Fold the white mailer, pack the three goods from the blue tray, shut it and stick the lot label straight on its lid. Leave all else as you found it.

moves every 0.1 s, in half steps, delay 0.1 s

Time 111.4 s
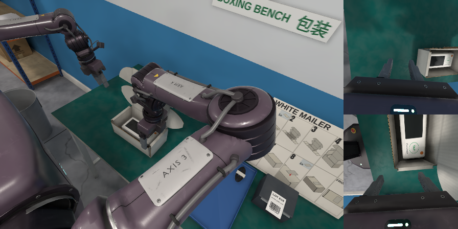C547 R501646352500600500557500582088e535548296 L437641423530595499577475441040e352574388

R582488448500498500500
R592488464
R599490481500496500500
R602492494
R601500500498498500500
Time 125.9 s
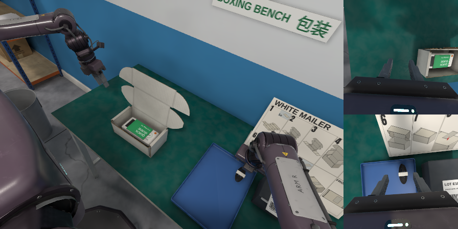C547 R591653336526591533579500438062e553565245 L437641424530595499577475441040e352573387

hold
hold
R498498500
hold
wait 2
R502540500
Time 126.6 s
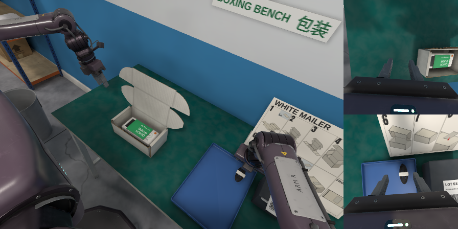C547 R591653337526591534579500439062e553565245 L437641424530595499577475441040e352573387

R506582501500498500500e503528535
R508586499
R506564501
R500546498
R499532496
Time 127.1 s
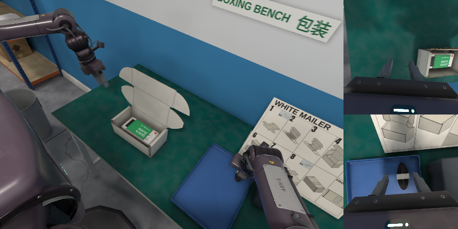C547 R592671337525591533580500439062e554570251 L437641424530595499577475441040e352574388

R500526498
R500524500
R500514500
hold
hold
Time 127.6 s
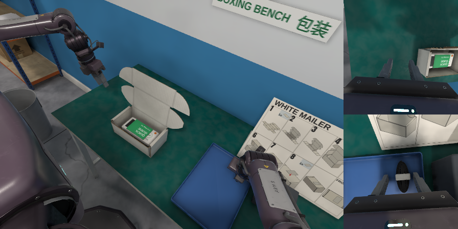C547 R592677337526590534579500439062e553574253 L437641424530595499577475441040e352574387

R498504498500500500497
hold
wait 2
R498504498500500500497
hold
R500504498500500500497
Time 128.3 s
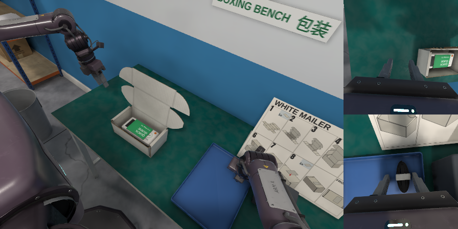C547 R592677338526590534579500439057e553574253 L437641424530595499577475441040e352574388

hold
R500504498500500500497
hold
R501504496500500500497
hold
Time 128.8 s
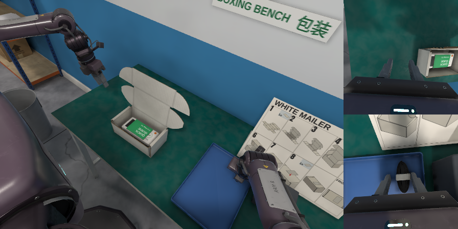C547 R592677338526590534580500439051e553574253 L437641424530595499577475441040e352574388

R501504496500500500497
hold
R500504498498500500497
hold
R501504496500500500497
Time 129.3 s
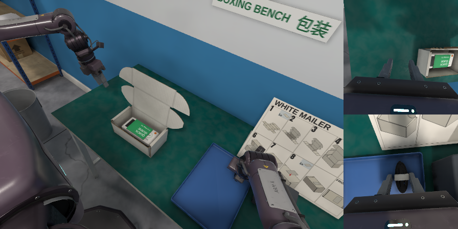C547 R592676338526590534580500439043e553574253 L437641424530595499577475441040e352574388

hold
R501504496500500500497
hold
R501504496500500500497
hold
R501504496500500500497
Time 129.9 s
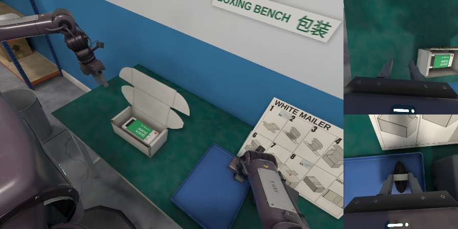C547 R592677338526590534580500440037e553574253 L437641424530595499577475441040e352574388

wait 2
R499476496498500500497
R498446498
R500414502
R500404498e498460482
R500434498e499470494
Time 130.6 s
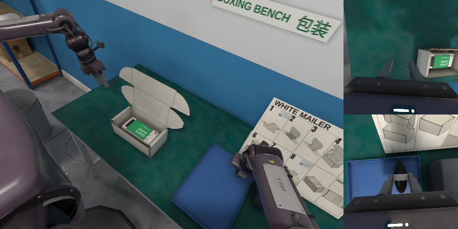C547 R592666338526591533580499440037e554569250 L437641424530595499577475441040e352574387

R498478498
R500500498
hold
hold
hold
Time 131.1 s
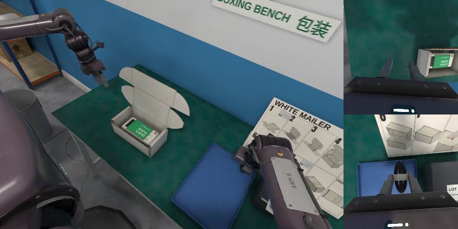C547 R592658338526591533580499440037e553566248 L437641424530595499577475441040e352574388

hold
R499496496
hold
R500498498
hold
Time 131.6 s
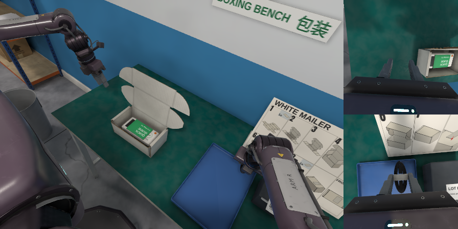C547 R592658337526591533580499440037e553565248 L437641424530595499577475441040e352573387

hold
R494460499
R482426500500496502500
R451434501494474501500
R419468501488450502500
R399490502487438504500
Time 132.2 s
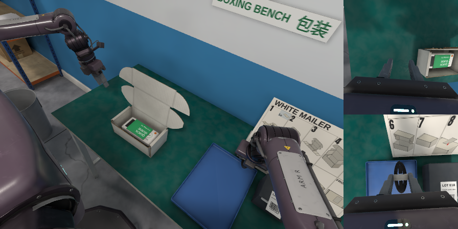C547 R587647338523591534584499446037e553561245 L437641424530595499577475441040e352573387

R391502501489434505500
R389504499492434503500e499486510
R389502501494432503500
R387500503497432506500
R385500503499432506500
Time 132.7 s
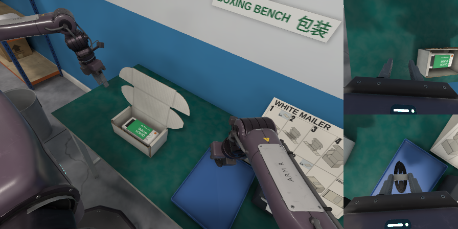C547 R558647338500595532600498506037e552558245 L437641424530595499577475441040e352573388

R387500501503432506500
R389500499507434507500
R389500499511434508500e499496524
R390498505511438508500
R398498521509454507500
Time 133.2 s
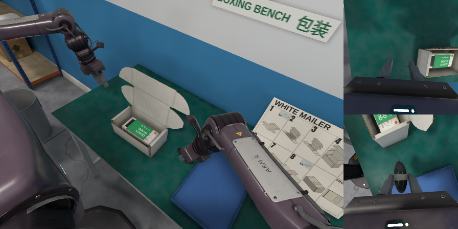C547 R527647339475593527576501565037e552557249 L437641424530595499577475441040e352573388

R406500540505472505500
R416498557504486503500
R422498566
R422498570e478498592
R422498568
